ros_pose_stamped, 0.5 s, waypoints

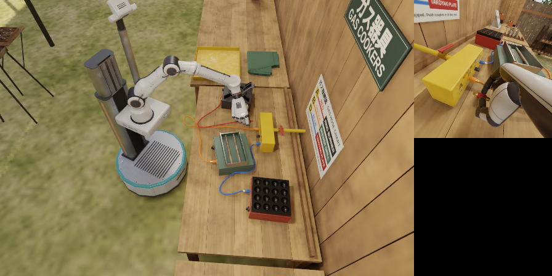R 775 267 861, 35 15 -93, 41 -91 0, 1, tips 25 50 155, 27 81 157, 9 64 88, -14 61 79, -32 60 72. Base. Camera 1097 -873 2212, -30 52 -80, 88 47 -2
pose: {position: {x: 0.7751, y: 0.2670, z: 0.8609}, orientation: {x: -0.960, y: -0.205, z: -0.188, w: 0.039}}
gripper: {position: 0.0014}
thumb: {thumb_x: 0.0245, thumb_y: 0.0501, thumb_z: 0.1545}
index: {index_x: 0.0267, index_y: 0.0814, index_z: 0.1567}
middle: {middle_x: 0.0094, middle_y: 0.0643, middle_z: 0.0883}
ring: {ring_x: -0.0141, ring_y: 0.0613, ring_z: 0.0786}
little: {little_x: -0.0316, little_y: 0.0598, little_z: 0.0716}
base: {forward: 0.0000, left: 0.0000, turn_left: 0.000}

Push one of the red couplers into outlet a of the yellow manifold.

pose: {position: {x: 0.8002, y: 0.2812, z: 0.8532}, orientation: {x: -0.964, y: -0.201, z: -0.166, w: 0.040}}
gripper: {position: 0.0000}
thumb: {thumb_x: 0.0245, thumb_y: 0.0601, thumb_z: 0.1505}
index: {index_x: 0.0277, index_y: 0.0714, index_z: 0.1517}
middle: {middle_x: 0.0095, middle_y: 0.0637, middle_z: 0.0888}
ring: {ring_x: -0.0145, ring_y: 0.0618, ring_z: 0.0789}
little: {little_x: -0.0310, little_y: 0.0598, little_z: 0.0718}
base: {forward: -0.0002, left: 0.0001, turn_left: 0.000}
